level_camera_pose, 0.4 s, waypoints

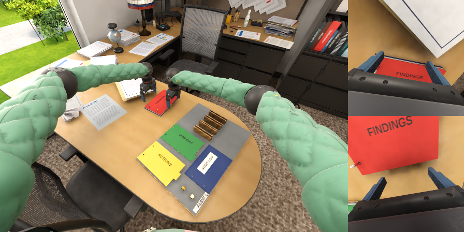R -2 739 782, 0 100 0, 55 0 84, 110. L -173 739 847, 0 100 0, 55 0 84, 110. Base. Head 2 48. Camera 782, 0 75 66, 100 0 0
R499685446500600500555500584110 L457685462500600500555500584110 B500500500 E500500

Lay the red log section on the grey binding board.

R498691447500600500555500584110 L458691461
